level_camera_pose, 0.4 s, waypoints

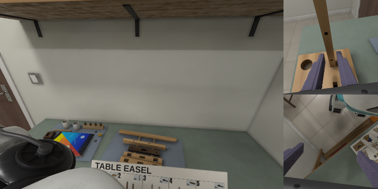R 248 179 -128, 0 100 0, -57 0 82, 128. L -572 500 278, -82 57 8, 10 0 100, 28. Base. Head 55 25. Camera 1401, 0 42 91, 100 0 0
R562545218500600500443500582128 L357625320418557508510500600028 B500500500 E500500

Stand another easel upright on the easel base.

L367617327415553506511506599032
